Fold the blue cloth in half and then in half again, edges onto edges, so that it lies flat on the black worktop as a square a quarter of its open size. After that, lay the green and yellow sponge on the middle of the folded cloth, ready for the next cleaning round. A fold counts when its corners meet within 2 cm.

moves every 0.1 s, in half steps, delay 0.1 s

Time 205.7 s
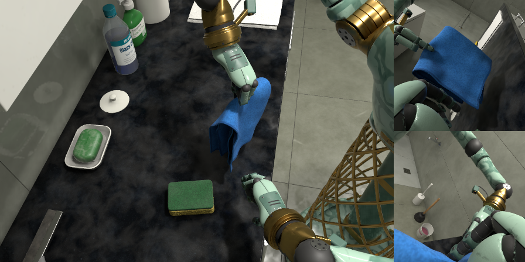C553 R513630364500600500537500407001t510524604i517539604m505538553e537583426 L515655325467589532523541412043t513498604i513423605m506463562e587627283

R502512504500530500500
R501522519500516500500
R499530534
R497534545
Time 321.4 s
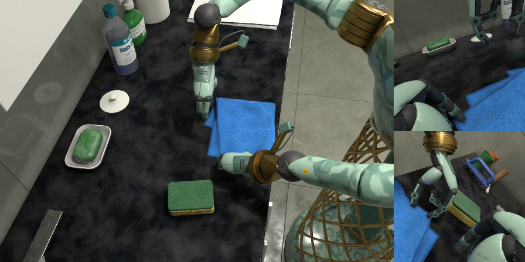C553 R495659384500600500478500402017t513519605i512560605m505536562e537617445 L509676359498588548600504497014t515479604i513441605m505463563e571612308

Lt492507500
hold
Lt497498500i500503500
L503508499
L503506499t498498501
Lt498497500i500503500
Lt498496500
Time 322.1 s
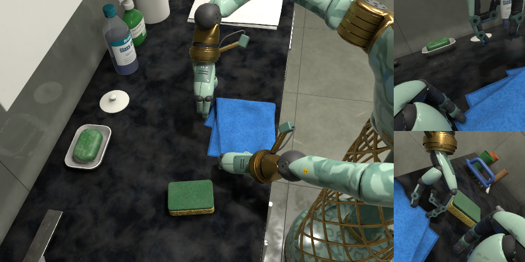C553 R496658384500600500478500402017t513519605i512560605m505536562e537617445 L509676359498588548600504497012t515477604i513443605m505463563e571612308

Li500503501
Lt497496500i500503500
Lt497496500i500504500
Lt497496500i500505500
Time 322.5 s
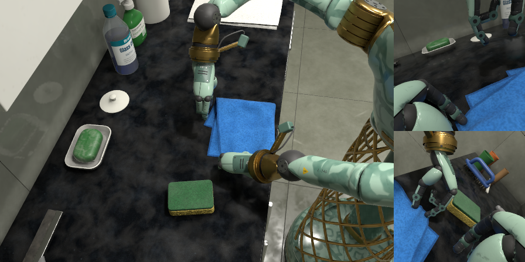C553 R495659384500600500478500402017t513519605i512560605m505536562e537617445 L509676359498588547600504497007t516474605i513446605m505463563e571612308

Lt497496500i500505500
Lt497495500i501506500
Lt497495500i501506500
Lt497495500i501506500
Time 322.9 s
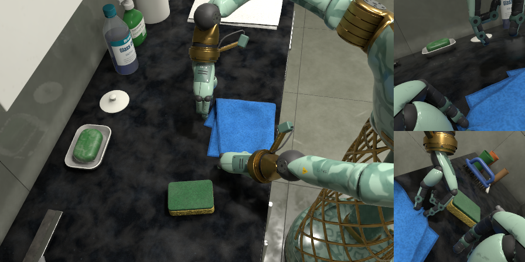C553 R495659384500600500478500402017t513519605i512560605m505536562e537617445 L508676359497588548600504497000t516470605i513451606m505463563e571612308

Lt497495500i500506499
Lt497494499i501508498
Li500505499
Lt498492497i502510497m500500499
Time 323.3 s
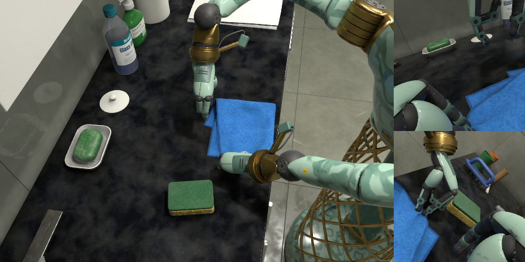C553 R495658384500600500478500402017t513519605i512560605m505536562e537617445 L508676359497588548600505497000t516467606i513453606m505463563e571612308

Lt498487495i502514495m500500497
L506500501i502514495
L510488503m500500497
L511476504m500500497
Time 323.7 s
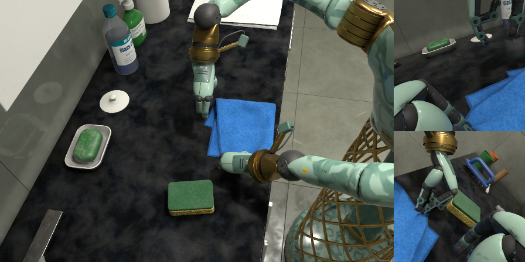C553 R495659384500600500478500402017t513519605i512560605m505536562e537617445 L509676359498588547600504497000t515467605i514456606m505463560e571612308

L516466505
L520466505m500500497
L519472504
L514480504m500500497
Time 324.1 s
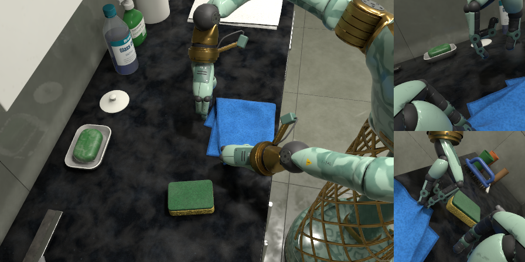C553 R495659384500600500478500402017t513519605i512560605m505536562e537617445 L510670360497588547600504497000t516467605i514456606m505463557e573607306

hold
Lm500500498
Lm500499498
hold
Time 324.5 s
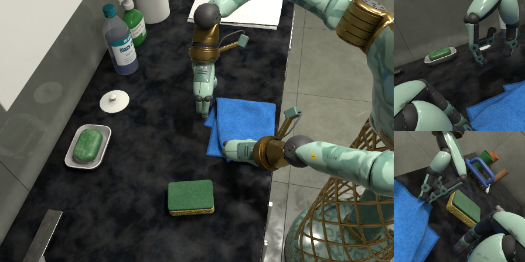C553 R495659384500600500478500402017t513519605i512560605m505536562e537617445 L511667360497588547600504497000t516467605i514456606m505463554e573605306

hold
L504512498
L500524493
L500528493
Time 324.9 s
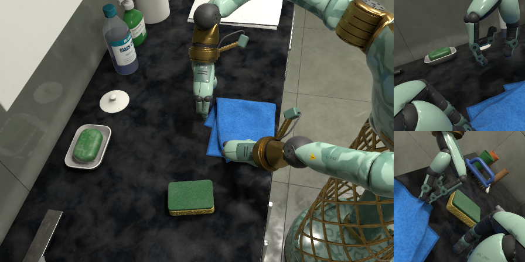C553 R495659384500600500478500402017t513519605i512560605m505536562e537617445 L510668360497588547600504497000t516467605i514456606m505462553e573606306

L500524493
L502516497
hold
hold
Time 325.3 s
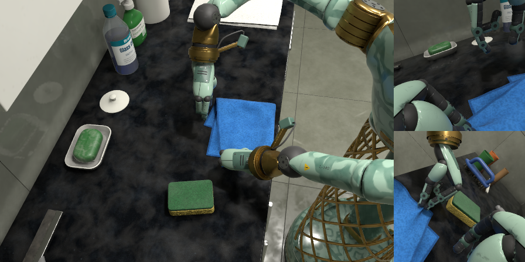C553 R495659384500600500478500402017t513519605i512560605m505536562e537617445 L509673358498588547600504497000t516467605i514456606m505462553e572609307

hold
Lt498490497i502509497
Lt497502499i500497500m500501504
Lt497515500i499482501m500502507
Lt497520499i498478500m500500506
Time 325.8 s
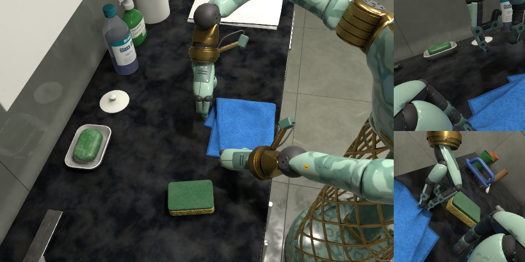C553 R495659384500600500478500402017t513519605i512560605m505536562e537617445 L509673359498588547600504497000t516467605i514456606m505463554e572609307

Lt499518499i499481498m500500505
Lt500510499i500490498m500500502
Lm500500503
Lt500501500i500499500
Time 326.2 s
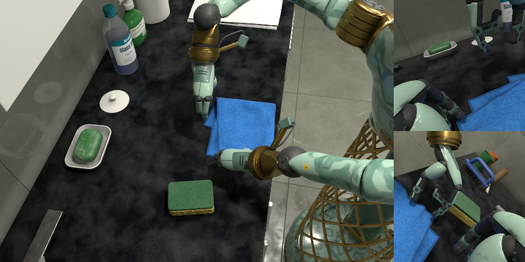C553 R495659384500600500478500402017t513519605i512560605m505536562e537617445 L509673359498588547600504497025t513486604i513435605m505464561e572609307

hold
hold
L512500500
L513496501499500497500e500502500
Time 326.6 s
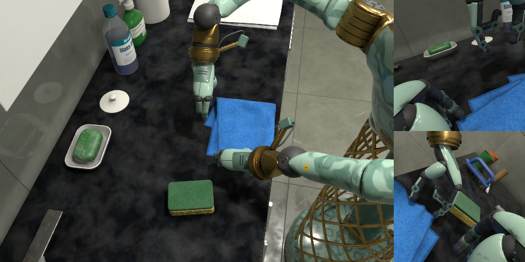C553 R495659384500600500478500402017t513519605i512560605m505536562e537617445 L509673359498588547600504497026t513488604i513434605m505463563e572609307

L513496501
hold
hold
hold
L507510500501500498500
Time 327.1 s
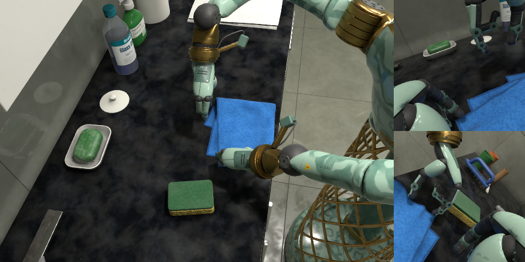C553 R495659384500600500478500402017t513519605i512560605m505536562e537617445 L509672359499588547600503497026t513488604i513434605m505463563e572609307

L508520498
L510524499499500497500
L509522501
hold
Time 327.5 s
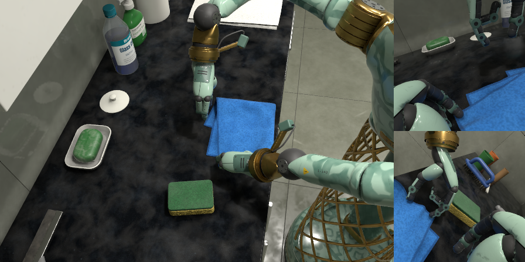C553 R495659384500600500478500402017t513519605i512560605m505536562e537617445 L510676358500588547600501497026t513488604i513434605m505463563e572611307

hold
Lt498500500
Lt497501500
Lt498497500i500504500
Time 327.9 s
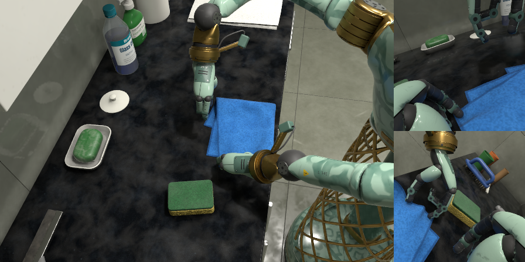C553 R495659384500600500478500402017t513519605i512560605m505536562e537617445 L510676358501588547600501497025t515486604i513434605m505463563e572611307

Lt498496500i500505500
hold
Lt498496500i500504500
L504508500t498496500i500504500
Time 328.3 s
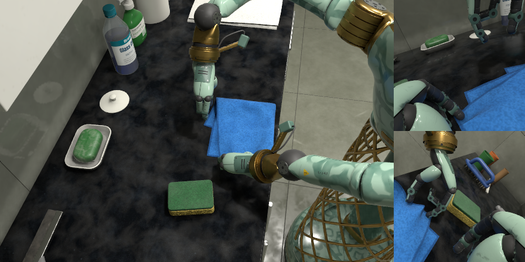C553 R495659384500600500478500402017t513519605i512560605m505536562e537617445 L510676358501588547600501497021t515484604i513438605m505463563e572611307

hold
Lt498501500i500504500
Li499504500
hold
Li499504500
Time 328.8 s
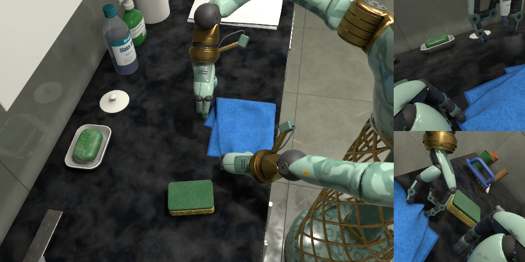C553 R495659384500600500478500402017t513519605i512560605m505536562e537617445 L510676358501588547600501497019t515484604i513442605m505463563e572611307

Li500504500
Li500505500
Li500505500
Li500505500
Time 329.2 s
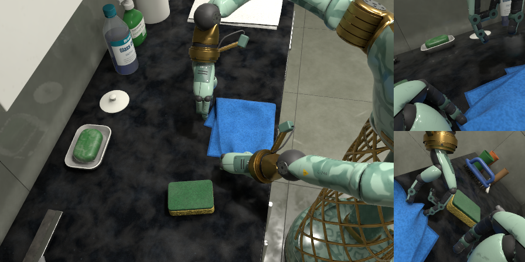C553 R495659384500600500478500402017t513519605i512560605m505536562e537617445 L510676358500588547600501497018t515485604i513446605m505463563e572611307

Li500505500
Li501505500
Li501505500
Li501505500
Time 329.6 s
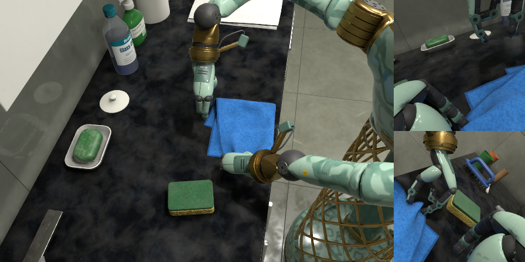C553 R495659384500600500478500402017t513519605i512560605m505536562e537617445 L510676358500588547600501497015t515485604i513451606m505463563e572611307

Li500505499
Li500505499
Li500505499
hold
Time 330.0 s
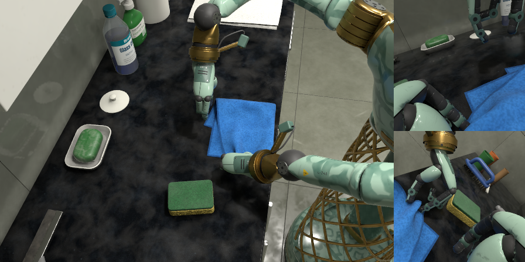C553 R495659384500600500478500402017t513519605i512560605m505536562e537617445 L510676358501588547600501497012t515484604i514457605m505463563e572611307

Li500503499
Lt497494500i500503499m500500499
Lt497488499i501507497m500500497
Lt498486498i502508496
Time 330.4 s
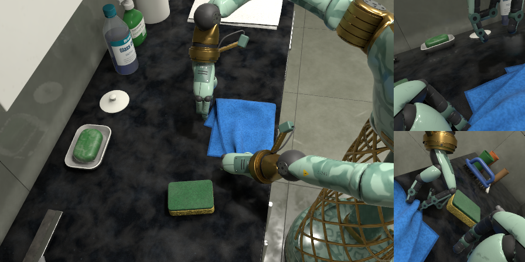C553 R495659384500600500478500402017t513519605i512560605m505536562e537617445 L510676358501588547600501497009t516483604i515462604m505463563e572611307

L503504502t497488498i501507497m500500497
L505494503t497489498i500507497m500500497
L510480503t497490498
L513468505500500500500t498489498m500500497
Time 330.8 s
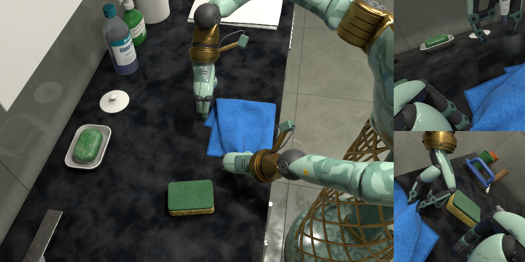C553 R495659384500600500478500402017t513519605i512560605m505536562e537617445 L510676359501588547600500497002t516478604i517464603m505463559e572611308

L516464505
L519468504i498506497m500500497
L516474505t498489497
L512486503m500500498
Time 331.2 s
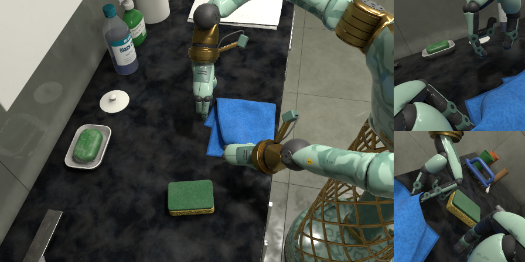C553 R495659384500600500478500402017t513519605i512560605m505536562e537617445 L512669359501588547600500497001t516477605i518464603m506463556e573605307

Lm500499498
hold
hold
L506500501
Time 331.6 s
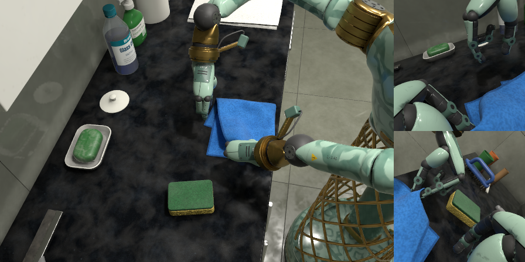C553 R495659384500600500478500402017t513519605i512560605m505536562e537617445 L512667360501588547600500497002t516477605i518464603m506462553e574604307

hold
R506502494500502500500t500494500i500505500 L511498502499502502500
R508510482500504500500 L517494503498508503500
R511516474500506500500 L523490504495514504500
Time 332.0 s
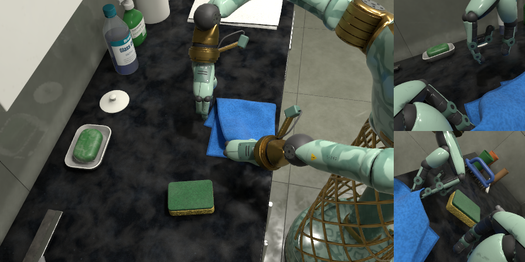C553 R495659383500600500478500403018t513518605i512561606m505536562e537617445 L512667360501588547600501496002t516477605i518464603m506462553e574603307

R512518472497506501500i500502500 L528488507494520506500
R510518471497506501500 L533484508493524508500
R510518471499506502500 L534482509492524509500
R510520476499506502500 L533484510490524508500
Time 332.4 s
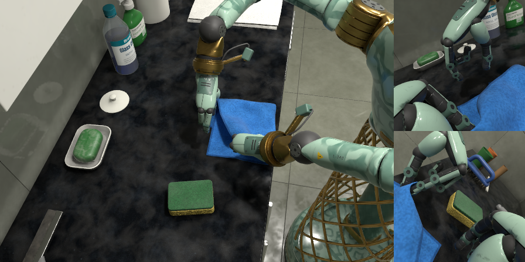C553 R497663378500600499473499404025t512513605i512565606m505536562e535616443 L517664361504590543598504482002t516477605i518464603m506462553e575601305

R509522484 L532484509491524507500
R507524492 L527486509494520506500
R505524496 L520492505495514504500
R503518499500502500500 L514496504498508503500
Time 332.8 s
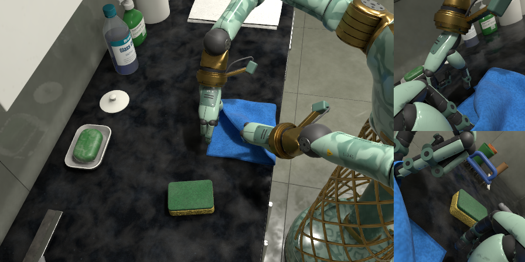C553 R498668374499600498471498404025t512513605i512565606m505536562e534617442 L522660363505593536594508466002t516477605i518464603m506462553e577599302

hold
R504500500500500500500
L507500500500500500500
hold
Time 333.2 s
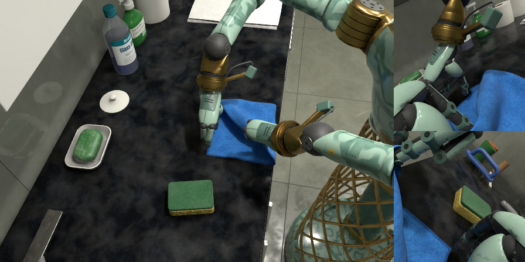C553 R497670374499600498470498405025t512513605i512565606m505536562e534617441 L523660363505593535592509462002t516477605i518464603m506462553e577599302

hold
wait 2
L502502501
hold
L504500500
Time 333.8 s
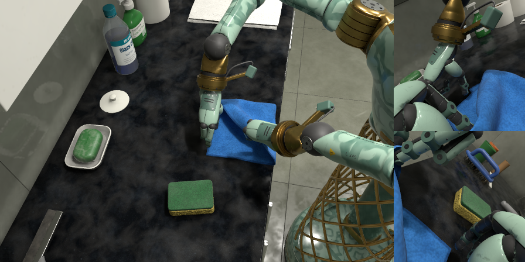C553 R497670374499600498470498405025t512513605i512565606m505536562e534617441 L523660363505594535592509462002t516477605i518464603m506462553e577599302

hold
R505500499
R504502498
R505512496500502500500
R503524495500504500500
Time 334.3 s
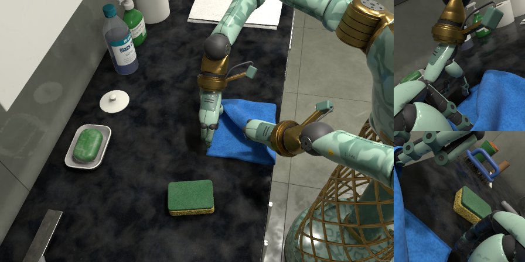C553 R497670374499600498470498405025t512513605i512565606m505536562e534617441 L523660363505594535592509462002t516477605i518464603m506462553e577599302

R502528492502504501500
R504526493503504499500
R505516496
R505504499500502500500
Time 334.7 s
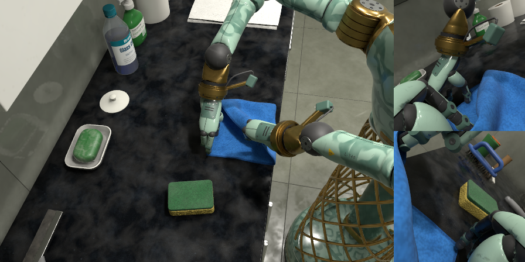C553 R497676373500600499468499405025t512513605i512565606m505536562e532617440 L523660363505594535592509462002t516477605i518464603m506462553e577599302

hold
Rt502501500
Rt502505500i500495500
R503504499t501506500i500494500
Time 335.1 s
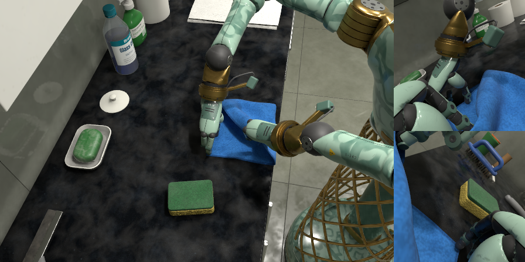C553 R498676372500600500467499406026t511513605i512565606m505536562e532617439 L523660363505594535592509462002t516477605i518464603m506462553e577600302

Ri500494500
Ri500494500
Rt501505500i500494500
Rt501505500i500494500
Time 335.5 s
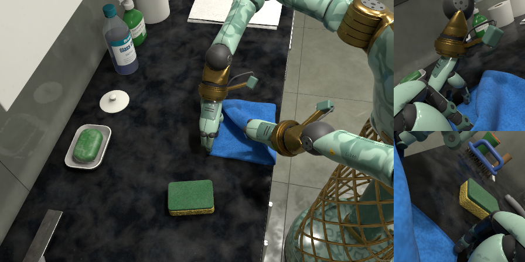C553 R497676373500600500467500406020t512515605i513559606m505536562e532617439 L523660363505594535592509462002t516477605i518464603m506462553e577600302

Rt501506500i501493500
Ri501494500
Rt501507500i501493500
Ri501493500
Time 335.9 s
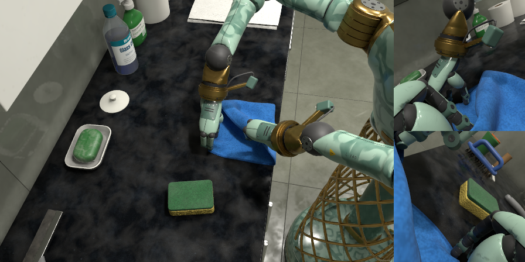C553 R497676373500600500467500406014t512517605i513551606m505536562e532617439 L523660363505594535592509462002t516477605i518464603m506462553e577600302

Rt501507499i501493499
Rt501508500i501493499
Ri501494499
Rt500502500i500496499
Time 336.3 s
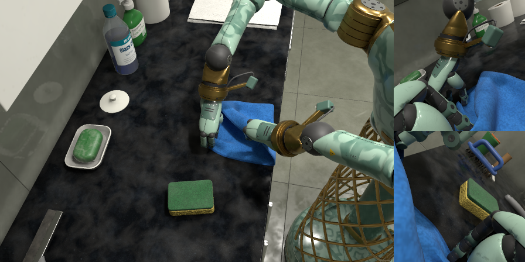C553 R497676373500600500467500406006t512522605i514544605m505536562e532617439 L523660363505594535592509462002t516477605i518464603m506462553e577600302

Rt501504499i500499500
Rt501510498i501495498
Rt501514497i501492497m500500497
Rt501514497i501491496
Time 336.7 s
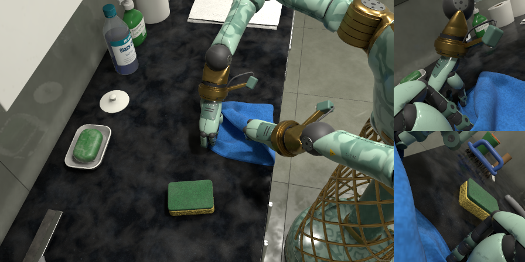C553 R497676372500600500467499406001t512524605i515540604m505536562e532617439 L523660363505594535592509462002t516477605i518464603m506462553e577600301

R504502500t501514496
R502490501i502490496m500500497
R498476503
R497464505m500500497
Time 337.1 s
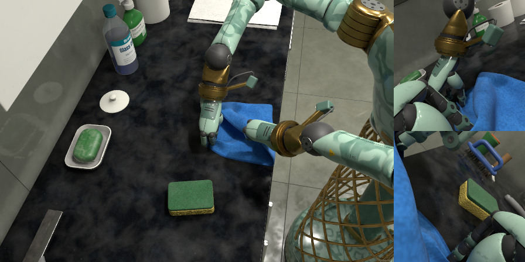C553 R497675373500600500467500406000t512527605i514540605m505536559e532617439 L523660363505594535592509462002t516477605i518464603m506462553e577600301

R499460506m500500497
R501462505
R501468503m500500498
R502482501m500501498
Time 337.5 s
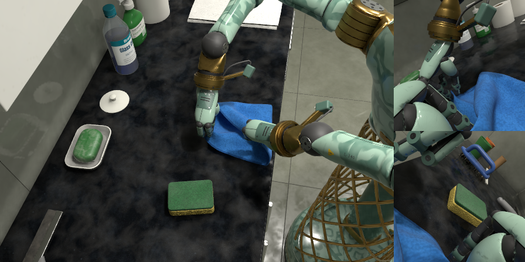C553 R496667374500600499467499406000t512527605i515540604m505536555e533616441 L523660363506594535592509462002t516477605i518464603m506462553e577599302

hold
R503500499
hold
hold
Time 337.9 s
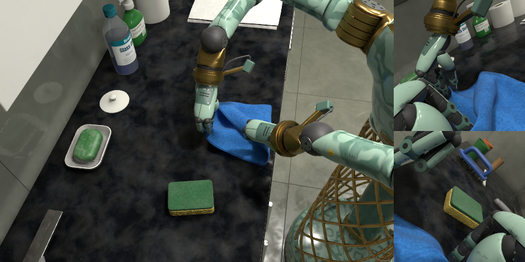C553 R495665374500600499467499406000t512527605i515540604m505537553e533616441 L523660363506593535592509462002t516477605i518464603m506462553e577599302

hold
R498488499499500502500 L507492500494506506500
R491476499498498503500 L509480501491512511500
R486464501498498508500 L510472503488516516500
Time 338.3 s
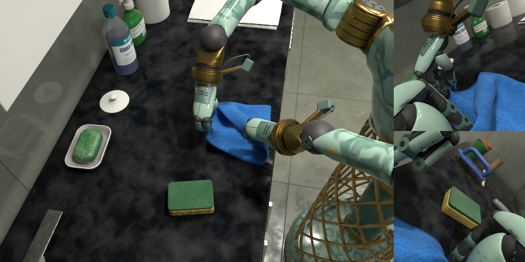C553 R494664374499600499467498406000t512527605i515540604m505537553e533615441 L523659363504595532591510459002t516477605i518464603m506462553e577599302

R481458501498498508500 L510466503486520520500
R478454501498498508500 L510462503482522522500
R478452501497498510500 L510462503482522522500t498489497e506492494
R477450500494498510500 L511460502485524521500
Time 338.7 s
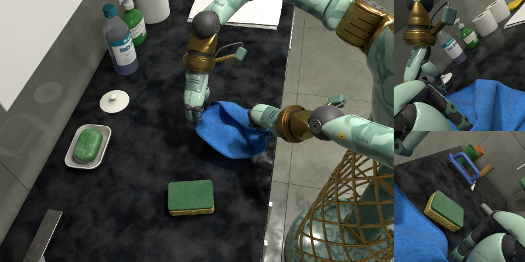C553 R489655374493600497469495405000t512527605i515540604m505537553e533614440 L524651363494598521582517445002t516477605i518464603m506462553e579594302

R476450498494498510500 L510456499487524522500
R474446496493500512500 L509454496489526523500
R473442495490502513500 L509450496491528523500
R471440494488502512500e489494484 L510448494494530522500
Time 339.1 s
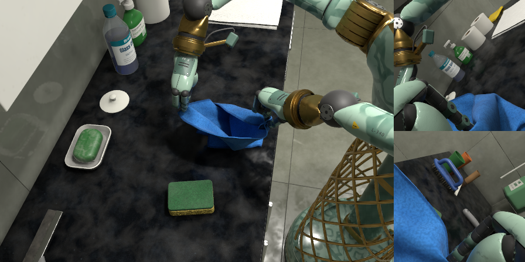C553 R482643374485599491470487405000t512527605i515540604m505537553e532611439 L524641363480597514566524429001t516477605i518464603m506462553e582592299

R471440494487500514500 L509446493496530523500
R471440494487502514500 L507446492496530523500
R471440494487502514500 L510446492494532522500
R475440492487502514500 L508446491495530520500
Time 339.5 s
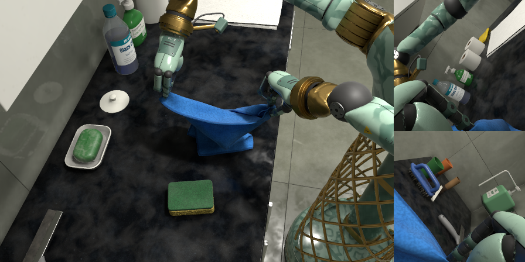C553 R475630373477596482471476407000t512527605i515540604m505537553e531609436 L525629361468593516544530415001t516477605i518464603m506462553e584595293

R478440490489504515500 L507446488498528520500
R483442485490506513500 L505446484499526518500
R485444482490506513500 L504444481500524516500
R486444480492506514500 L502444480501524514500
